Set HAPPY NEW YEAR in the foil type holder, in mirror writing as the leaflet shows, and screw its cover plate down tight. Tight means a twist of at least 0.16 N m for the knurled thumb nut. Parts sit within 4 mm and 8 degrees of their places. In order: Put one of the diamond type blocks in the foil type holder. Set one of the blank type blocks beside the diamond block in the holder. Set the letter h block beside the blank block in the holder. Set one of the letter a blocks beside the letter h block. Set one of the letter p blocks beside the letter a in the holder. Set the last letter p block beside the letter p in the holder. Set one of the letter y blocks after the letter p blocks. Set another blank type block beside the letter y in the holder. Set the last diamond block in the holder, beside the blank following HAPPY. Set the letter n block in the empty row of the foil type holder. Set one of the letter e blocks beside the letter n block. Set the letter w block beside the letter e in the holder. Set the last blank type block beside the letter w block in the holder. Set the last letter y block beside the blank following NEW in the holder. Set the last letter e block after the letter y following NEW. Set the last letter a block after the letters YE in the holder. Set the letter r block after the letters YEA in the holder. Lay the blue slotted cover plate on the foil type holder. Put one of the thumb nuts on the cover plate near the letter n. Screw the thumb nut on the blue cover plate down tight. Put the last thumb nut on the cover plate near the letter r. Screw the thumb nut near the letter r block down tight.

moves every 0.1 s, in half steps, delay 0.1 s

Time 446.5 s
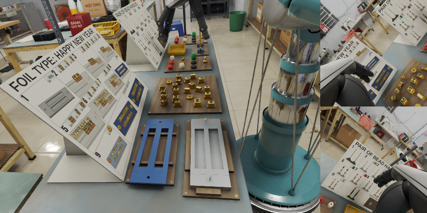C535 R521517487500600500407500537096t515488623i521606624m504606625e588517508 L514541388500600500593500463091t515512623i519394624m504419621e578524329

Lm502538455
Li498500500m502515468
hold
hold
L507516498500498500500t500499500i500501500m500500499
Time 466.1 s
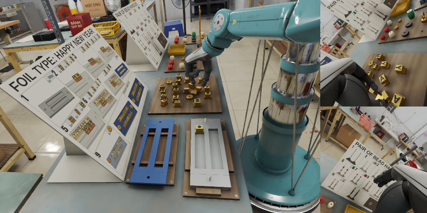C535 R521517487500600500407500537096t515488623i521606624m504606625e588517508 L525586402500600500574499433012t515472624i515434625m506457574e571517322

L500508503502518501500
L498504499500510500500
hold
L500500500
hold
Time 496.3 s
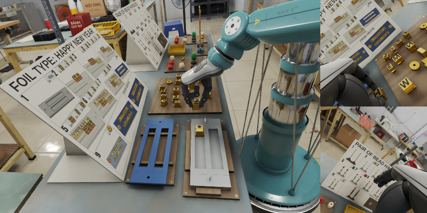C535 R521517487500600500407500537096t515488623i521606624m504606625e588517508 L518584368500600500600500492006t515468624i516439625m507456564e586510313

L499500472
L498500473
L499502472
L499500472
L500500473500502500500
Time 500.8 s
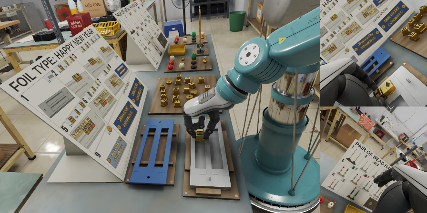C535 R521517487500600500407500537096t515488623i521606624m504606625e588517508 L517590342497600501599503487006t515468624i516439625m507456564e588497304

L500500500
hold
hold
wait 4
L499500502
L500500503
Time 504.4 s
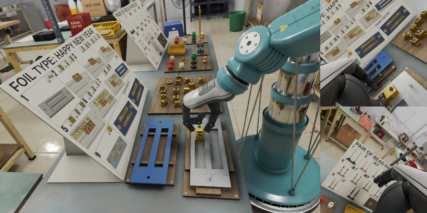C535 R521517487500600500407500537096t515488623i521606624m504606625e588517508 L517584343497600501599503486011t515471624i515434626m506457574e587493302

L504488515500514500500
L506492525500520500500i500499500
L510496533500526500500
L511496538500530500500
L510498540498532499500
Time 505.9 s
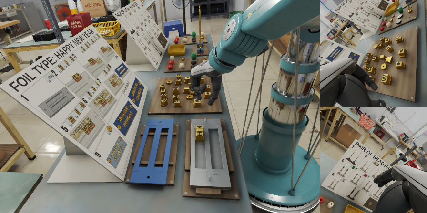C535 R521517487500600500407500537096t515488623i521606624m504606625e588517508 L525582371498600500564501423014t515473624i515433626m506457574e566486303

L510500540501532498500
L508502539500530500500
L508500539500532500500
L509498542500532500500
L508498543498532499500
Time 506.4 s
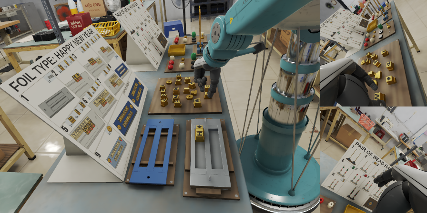C535 R521517487500600500407500537096t515488623i521606624m504606625e588517508 L528582383498600501536501407014t515473624i515433626m506457574e556488308

L511500546500532497500
L511500546501532498500
L511500546500532500500
L510500543500530500500
L512502541500530500500
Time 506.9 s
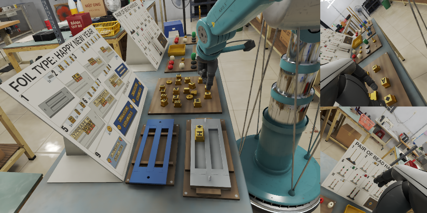C535 R521517487500600500407500537096t515488623i521606624m504606625e588517508 L531582395499600501508501400014t515473624i515433626m506457574e547492315

L510502540500532500500
L511502536498528499500
L510506530498522499500
L507512520500516500500
L504520511500510500500
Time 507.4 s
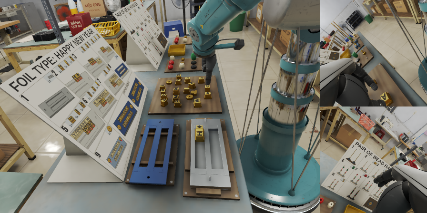C535 R521517487500600500407500537096t515488623i521606624m504606625e588517508 L533583403500600500486500401014t515473624i515433626m506457574e542495321

L501520506
L499518502
Le494500505
L500504500
hold
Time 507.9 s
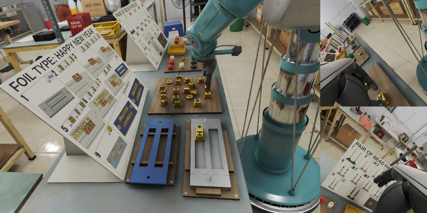C535 R521517487500600500407500537096t515488623i521606624m504606625e588517508 L533587404500600500483500401014t515473624i515433626m506457574e541497324

hold
L498502499
L497504500
L496508499500502500500
L496512499
L497514498
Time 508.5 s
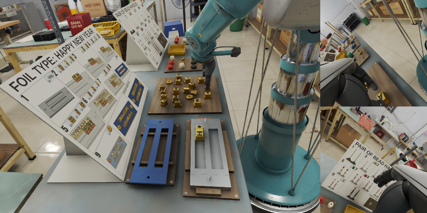C535 R521517487500600500407500537096t515488623i521606624m504606625e588517508 L533588404500600500483500401014t515473624i515433626m506457574e541498325

L500514497
L501512498
L500510500
hold
hold
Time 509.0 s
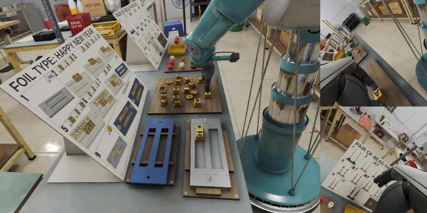C535 R521517487500600500407500537096t515488623i521606624m504606625e588517508 L532591404500600500483500402014t515473624i515433626m506457574e541500326

hold
Lt500495500i500506500
hold
Lt501495500i501507500
Lt501496500i501507500
Lt500499500i500503499
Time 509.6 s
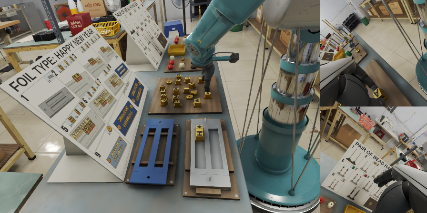C535 R521517487500600500407500537096t515488623i521606624m504606625e588517508 L532591404500600500483500402007t515469625i516439626m506457574e541500326

Lt501495498i501506497m500500499
Lt501493498i501507497m500500497
Lt501492498i501507498
Lm500500497
Lm500500497
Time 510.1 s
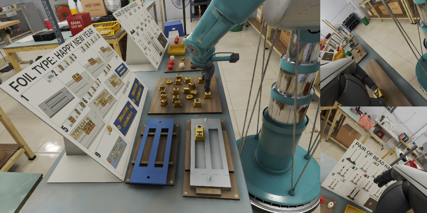C535 R521517487500600500407500537096t515488623i521606624m504606625e588517508 L532592404500600500483500402006t515469624i516440625m506457571e541500326

Lt500493498m500500497
hold
Lm500500497
hold
Lm500500497
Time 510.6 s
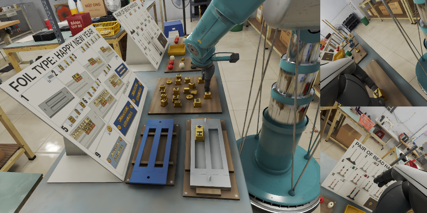C535 R521517487500600500407500537096t515488623i521606624m504606625e588517508 L532591404500600500483500402006t515469624i516440626m506456567e541500326

hold
L500498500
L500494500
L500492500
L499492502
L500492503
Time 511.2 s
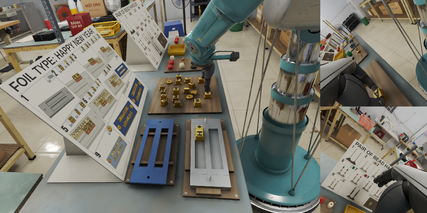C535 R521517487500600500407500537096t515488623i521606624m504606625e588517508 L532590404500600500483500402006t515469624i516440626m506456565e541499326

L502492501
L502492501
L500490500
L500490500
L500490500
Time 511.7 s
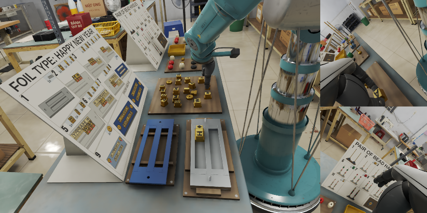C535 R521517487500600500407500537096t515488623i521606624m504606625e588517508 L533588404500600500483500402006t515469624i516440626m506456565e541498325

L500490500
L498490499
L498490499
L500490497501502498500
L499490494501504498500
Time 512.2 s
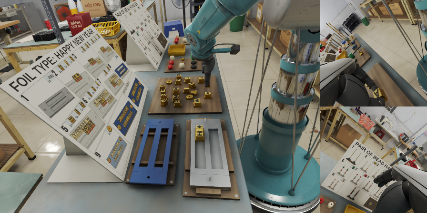C535 R521517487500600500407500537096t515488623i521606624m504606625e588517508 L532585404500600500482500402006t515469624i516440626m506456565e541496324

L497494490500506500500
L495496486500508500500
L496498482500510500500
L496500482500512500500
L496500482500512500500
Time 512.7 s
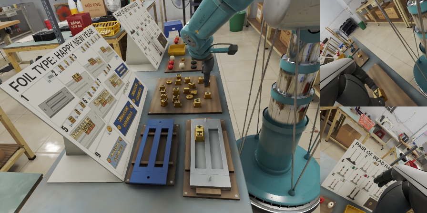C535 R521517487500600500407500537096t515488623i521606624m504606625e588517508 L532584400500600500476501403006t515469624i516440626m506456565e541495323

L496500482500512500500
L497500480500512500500
L498498483500510500500
L496498485500510500500
L496500485500512500500
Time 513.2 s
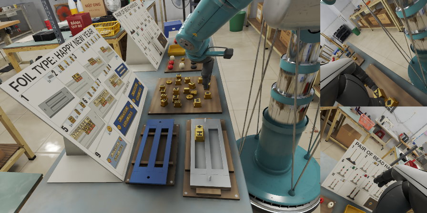C535 R521517487500600500407500537096t515488623i521606624m504606625e588517508 L531584396500600501465501406006t515468624i516440626m506456565e541494321

L496500482500512500500
L496500482498512499500
L496500482500512500500
L495500484500512500500
L496500482500510500500
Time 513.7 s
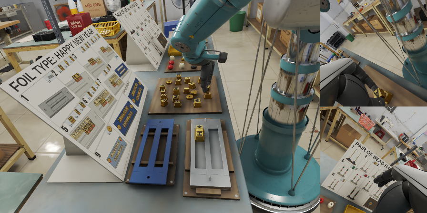C535 R521517487500600500407500537096t515488623i521606624m504606625e588517508 L530584391500600501454501411006t515468624i516440626m506456565e542493321

L495498484500510500500
L496498482498512499500
L496498482499512502500
L496500485500510500500
L498500483500510500500
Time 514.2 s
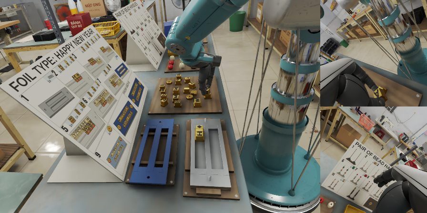C535 R521517487500600500407500537096t515488623i521606624m504606625e588517508 L528584387500600500446500416006t515468624i516440626m506456565e542492320

L495500484500512500500
L493500482500512500500
L492500484500512500500
L495500484500512500500
L496500482500512500500
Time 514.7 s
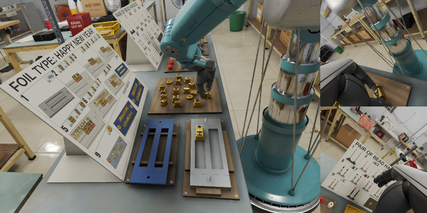C535 R521517487500600500407500537096t515488623i521606624m504606625e588517508 L527584382500600501437501423006t515468624i516440626m506456565e541492320

L497500480498510499500
L494500481497510500500t502493498m500499499
L496500482500512500500
L496500485500512500500
L497502488500508500500
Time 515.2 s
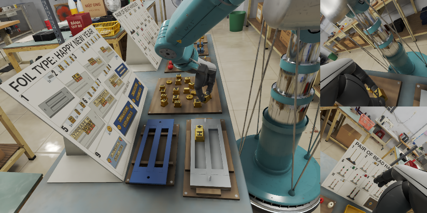C535 R521517487500600500407500537096t515488623i521606624m504606625e588517508 L526584377501600500430501429006t516468624i516440626m506455564e541492320

L497502490500506500500e495494504
L500500493500504500500
L498498496
hold
hold
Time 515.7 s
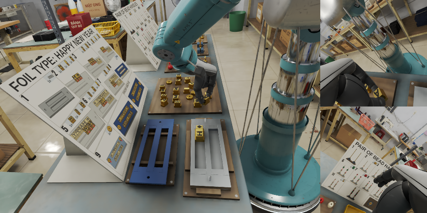C535 R521517487500600500407500537096t515488623i521606624m504606625e588517508 L525584376500600500427501432006t516468624i516440626m506455564e541491321

L500500500
hold
L501500498500502500500
L500500497
L499500494500504500500t500493498
L499498492500506500500
L497498488500508500500
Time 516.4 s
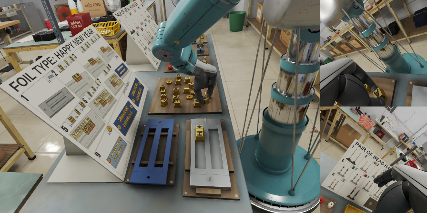C535 R521517487500600500407500537096t515488623i521606624m504606625e588517508 L525584375500600500425501434006t516468624i516440626m506455564e541491321

L496500485500510500500
L496502482500512500500
L494500481500512500500
L493500482500510500500
L496500482498510499500
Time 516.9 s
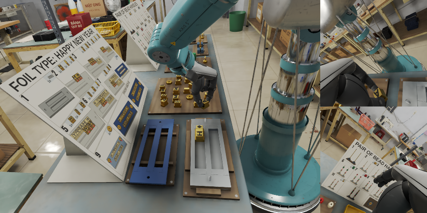C535 R521517487500600500407500537096t515488623i521606624m504606625e588517508 L524584370500600501419501442006t516468624i516440626m506455564e540491321

L496500482500512500500
L496500482500512500500
L495498484499512502500
L495498484499512502500
L495500484500512500500
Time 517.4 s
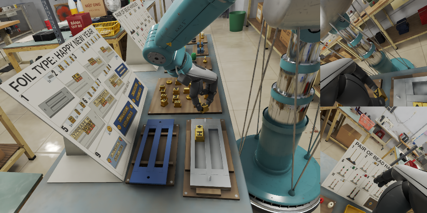C535 R521517487500600500407500537096t515488623i521606624m504606625e588517508 L523584365500600500413500451006t516468624i516440626m506455564e540491321

L495502484498510499500
L495500484500510500500
L496500482500512500500
L498500483500512500500
L496500485500512500500
